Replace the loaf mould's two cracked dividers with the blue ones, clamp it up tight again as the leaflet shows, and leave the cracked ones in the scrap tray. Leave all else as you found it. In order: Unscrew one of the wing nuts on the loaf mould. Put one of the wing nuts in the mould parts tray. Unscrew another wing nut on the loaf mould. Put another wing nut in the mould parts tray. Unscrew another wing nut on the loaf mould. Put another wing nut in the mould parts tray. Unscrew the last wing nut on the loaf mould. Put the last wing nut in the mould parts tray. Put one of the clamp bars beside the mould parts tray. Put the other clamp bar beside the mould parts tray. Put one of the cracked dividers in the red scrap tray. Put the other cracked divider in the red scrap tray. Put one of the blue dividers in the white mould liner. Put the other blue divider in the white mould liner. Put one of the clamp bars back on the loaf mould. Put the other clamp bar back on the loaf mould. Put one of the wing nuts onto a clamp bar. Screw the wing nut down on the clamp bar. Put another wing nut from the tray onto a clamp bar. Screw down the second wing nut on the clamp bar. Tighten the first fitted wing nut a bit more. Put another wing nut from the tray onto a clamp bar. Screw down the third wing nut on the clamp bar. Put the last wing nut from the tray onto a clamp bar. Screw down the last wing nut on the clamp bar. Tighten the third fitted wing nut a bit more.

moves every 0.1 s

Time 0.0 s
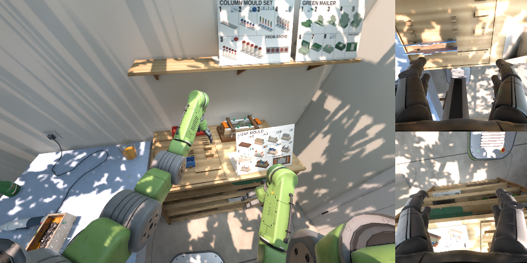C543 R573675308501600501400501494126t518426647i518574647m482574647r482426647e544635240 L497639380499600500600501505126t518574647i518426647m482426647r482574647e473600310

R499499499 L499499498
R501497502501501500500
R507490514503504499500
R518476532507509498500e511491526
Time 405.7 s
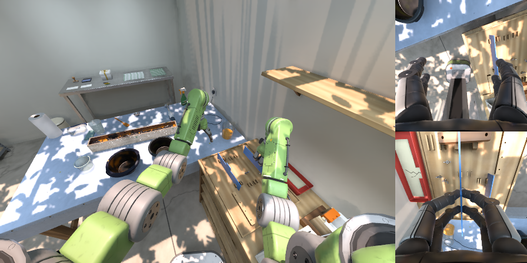C543 R585652351509600505409510459000t519494646i518507646m482507646r482494646e557616280 L497637380499600499600501505126t518574647i518426647m482426647r482574647e473601311

R536493475500500497500
R536493475501500497500
R536493474501500497500
R536493473501500497500
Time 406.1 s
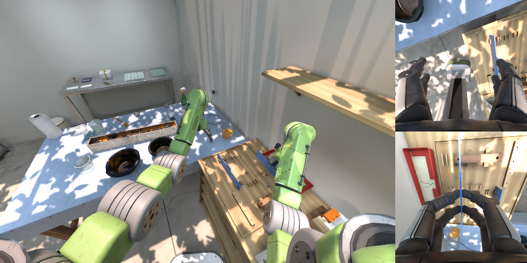C543 R599649342512599506409513460000t519494646i518507646m482507646r482494646e560616274 L497637380499600499600501505126t518574647i518426647m482426647r482574647e473601311

R536494473500500497500
R535495473500500497500
R534496472501501497500
R532497471501501497500
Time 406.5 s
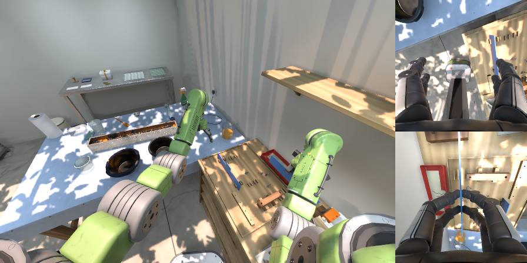C543 R616648330515598508410517460000t519494646i518507646m482507646r482494646e564616269 L497637380499600499600501505126t518574647i518426647m482426647r482574647e473601311

R530497470501500497500
R529497469
R527498468500500498500
R526499467
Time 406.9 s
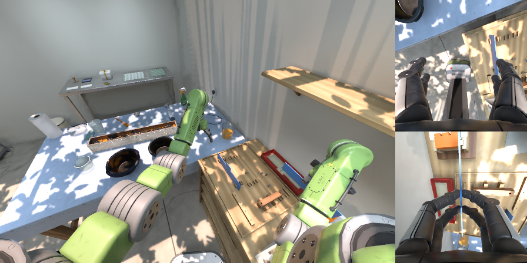C543 R629647317518598509411520460000t519494646i518507646m482507646r482494646e566617264 L497637380499600499600501505126t518574647i518426647m482426647r482574647e473601311

R525500466
R524500465500500499500
R523499464
R524499462500500498500
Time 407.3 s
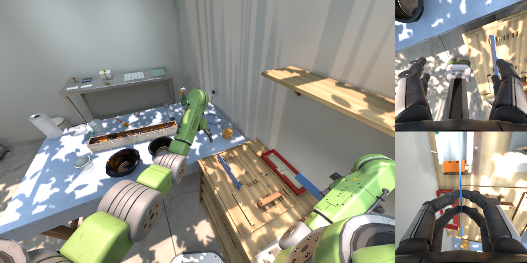C543 R639647303519598509411521460000t519494646i518507646m482507646r482494646e568617259 L496637380499600499600501505126t518574647i518426647m482426647r482574647e473601311

R524499462
R524499462
R523498462500500499500
R523499462
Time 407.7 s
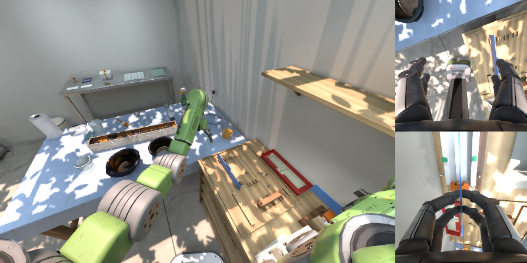C543 R650647288520598510411522460000t519494646i518507646m482507646r482494646e571617255 L496637380499600499600501505126t518574647i518426647m482426647r482574647e473601311

R524500462500501499500
R525500462499501500500
R526501461499500502500e520489492
R526503462498500504500
